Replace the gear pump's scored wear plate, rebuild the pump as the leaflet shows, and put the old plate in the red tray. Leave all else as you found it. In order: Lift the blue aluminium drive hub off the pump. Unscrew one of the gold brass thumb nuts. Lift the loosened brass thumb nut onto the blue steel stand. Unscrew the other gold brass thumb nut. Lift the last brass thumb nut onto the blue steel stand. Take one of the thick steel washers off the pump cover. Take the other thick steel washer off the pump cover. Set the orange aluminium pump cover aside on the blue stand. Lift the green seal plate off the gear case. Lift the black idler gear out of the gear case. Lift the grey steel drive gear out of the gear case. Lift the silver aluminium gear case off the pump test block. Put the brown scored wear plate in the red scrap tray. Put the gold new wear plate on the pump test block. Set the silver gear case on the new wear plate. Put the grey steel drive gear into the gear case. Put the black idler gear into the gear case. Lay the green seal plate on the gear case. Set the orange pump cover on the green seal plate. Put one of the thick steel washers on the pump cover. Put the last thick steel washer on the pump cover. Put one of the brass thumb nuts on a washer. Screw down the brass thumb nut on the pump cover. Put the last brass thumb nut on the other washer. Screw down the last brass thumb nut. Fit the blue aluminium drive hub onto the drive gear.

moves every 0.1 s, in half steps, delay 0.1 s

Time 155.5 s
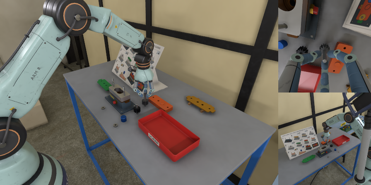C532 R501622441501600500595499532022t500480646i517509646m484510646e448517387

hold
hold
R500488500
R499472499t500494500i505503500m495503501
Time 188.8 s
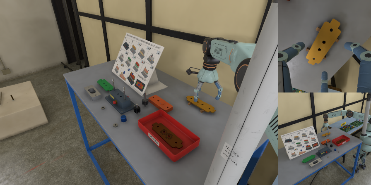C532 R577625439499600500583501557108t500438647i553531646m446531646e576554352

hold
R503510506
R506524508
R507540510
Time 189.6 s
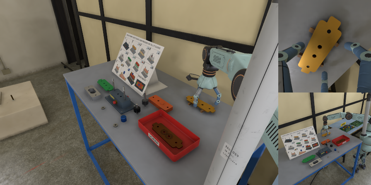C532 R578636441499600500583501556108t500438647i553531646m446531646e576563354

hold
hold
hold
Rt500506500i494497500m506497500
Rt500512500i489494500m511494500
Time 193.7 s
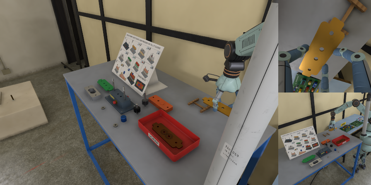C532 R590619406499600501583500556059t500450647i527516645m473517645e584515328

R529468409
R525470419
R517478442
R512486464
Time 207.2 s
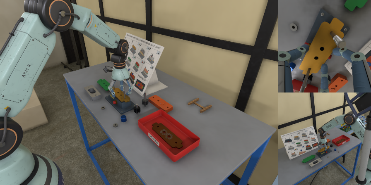C532 R471626453498600500583501556059t500450646i527515645m473515645e434515392

Rt500505500i509505501m491505502
Rt500501500i517509502m484509503
Ri518508502m482508502
hold
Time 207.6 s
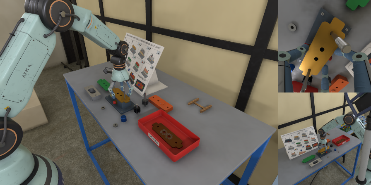C532 R471628453498600500583501556073t500449647i536521646m464522647e434515392

Rt500502500i505502500m495502500
R500500500i501501500m499500500
Rt500503500
hold
Rt500503500
Rt500503500
hold
R501498501t500501500i502501500m498501500
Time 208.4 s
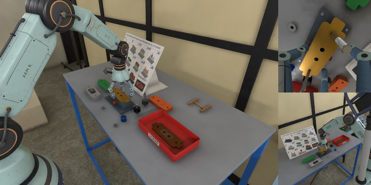C532 R471627453498600500583502556084t500450647i543525647m457525647e434515392

R500486500
R499472501t500501500
R487454507t500501500
R471440516t500499500
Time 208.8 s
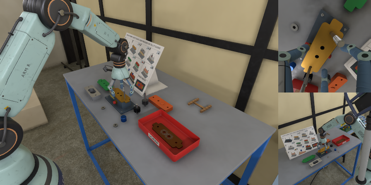C532 R470622454498600501583501556086t500450647i545526647m455526647e433513390

R445434528500502500500t500498500
R429434537499502499500
R422438541
R420444543
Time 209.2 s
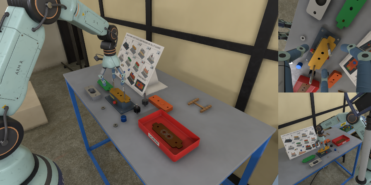C532 R458609460499600500583501555087t500448647i545526647m455526647e426509389

R417474546500500500500
R413510547500502500500
R422546544
R434570537500500500500
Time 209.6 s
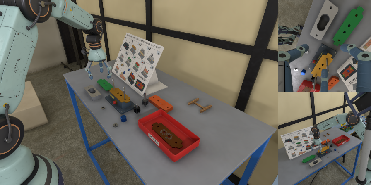C532 R438608471500600500584500555087t500448647i545526647m455526647e417509394

R443578531501500499500
R447572529
R461550521
R476532513
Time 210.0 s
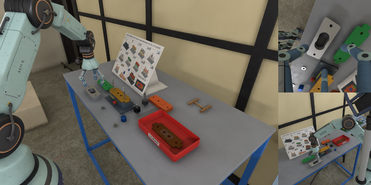C532 R427623476501600500584499555087t500448647i545526647m455526647e414516403

R490514504
hold
hold
hold
R501514501
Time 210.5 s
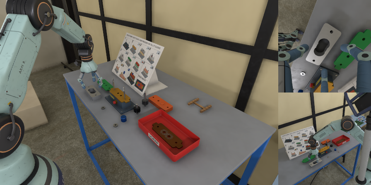C532 R426625477501600500584499555087t500448647i545526647m455526647e413516404

R500528503
R500542503
R500548500
R500544500
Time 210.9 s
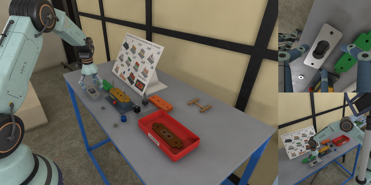C532 R426631478501600500584500555087t500448647i545526647m455526647e414520407

R500532500
R500518500
hold
hold
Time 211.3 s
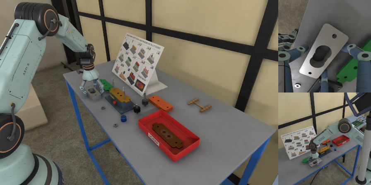C532 R426637477500600500584500555087t500448647i545526647m455526647e415522408

Rt500506500i495497500m505497500
Rt500512500i490494500m510494500
Rt500512500i490494500m510494500
Rt500500499i490494500m510495500
Rt500503499i499498499m502498499
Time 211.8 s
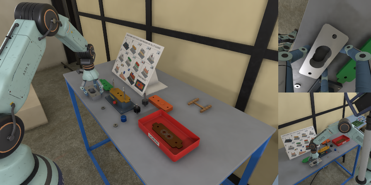C532 R426637477501600500584499555073t500454647i537523647m462523647e415522408

Rt500508498i496495498m504495498
Rt500513498i495494498m505494498
hold
Rt500514498i494492498m506492498
Rt500512498
Ri495491498m505491498
hold
R500494500
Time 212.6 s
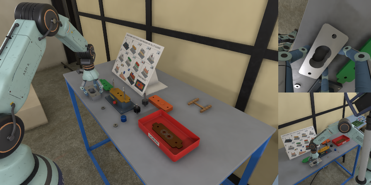C532 R426637477500600500584500555068t500454646i534521646m466521646e415522408

R500488500
R500480500i496491499m504491499
R500474500
R500474500
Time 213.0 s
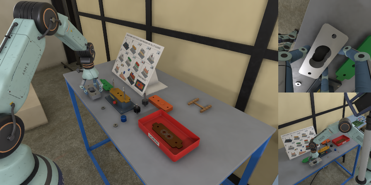C532 R426634478501600500584499555068t500454646i534521646m466521646e414521407

R501482499i497491499m503490499
R500490500
hold
hold
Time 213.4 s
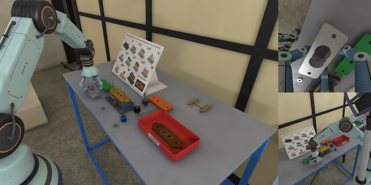C532 R426632478501600500584499555068t500453646i534521646m465520646e414520406

hold
R506488494
R515474490
R528452482
R539436477499500501500
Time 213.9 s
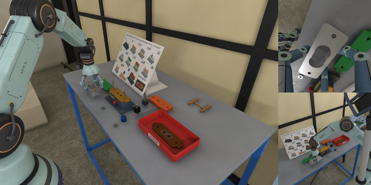C532 R429627476501600500584499555068t500453646i534521646m465520646e415517403

R548420474
R553416471
R557416466
R563424463500498500500
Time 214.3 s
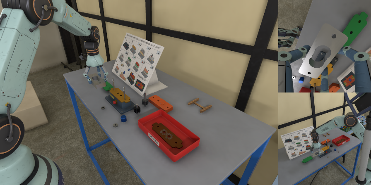C532 R439612470500600500584500555068t500453646i534521646m465520646e417511396

R574446457
R585470452497498500500
R591482449
R587484453
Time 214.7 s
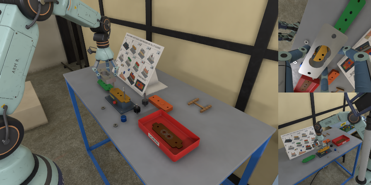C532 R458601460500600500583500556068t500453646i534521646m465520646e424506386

R568492460500498500500
R550502471
R529514484
R511520494
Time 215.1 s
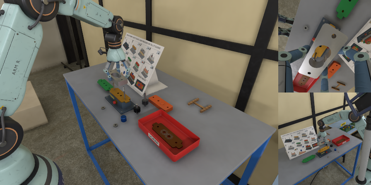C532 R470602453499600500582501557068t500453646i534521646m465520646e428506384

R501512499
R500502500
hold
hold
R499502499
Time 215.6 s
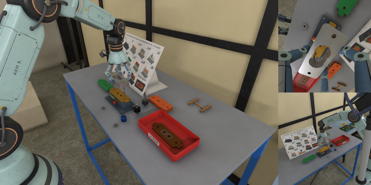C532 R470604453500600500582500557068t500453646i534521646m465520646e429507385

R499506499
R500508500
R500506500
R500504500
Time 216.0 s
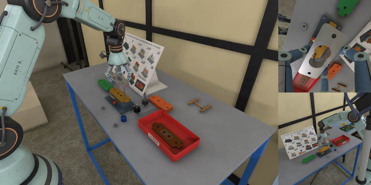C532 R470606453500600500582500557068t500453646i534521646m465520647e429507385

hold
hold
hold
R500502500
R500510500
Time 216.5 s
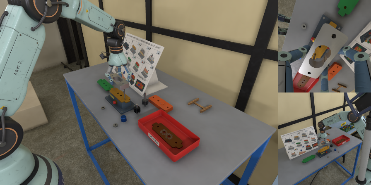C532 R470606453500600500582500557068t500453646i534521646m465520647e429507385

R500522500
R500530500
R500536500
R499538499
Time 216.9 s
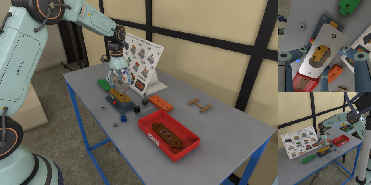C532 R470613453500600500582500557068t500453646i534521646m465520647e430509387

R499540499
R500538500
R500530500
R500522500
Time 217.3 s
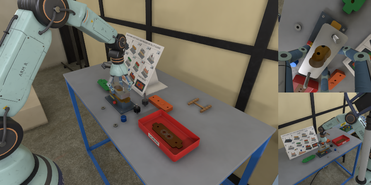C532 R470621453499600500582501557068t500453646i534521646m465520647e432512390

R500514500
R499510499501500499500t500510499i498495499m503495499
Rt500503500i500498500m501498500
Rt500499500i501501500m499501500
